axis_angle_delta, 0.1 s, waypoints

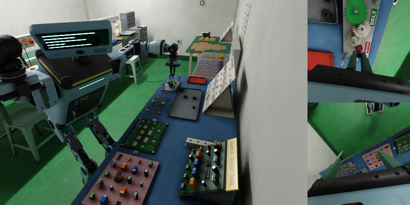R 378 -395 345, 0 0 -100, 0 100 0, 110. L 282 699 87, 0 0 -100, -99 -17 0, 14. Base. Camera 1027 -575 682, -51 69 -51, 81 59 -2

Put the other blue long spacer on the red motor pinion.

right position: 0.0 0.0 0.0
left position: 0.0 0.0 -1.1; gripper: 0.0
base: 0.0 0.0 0.0
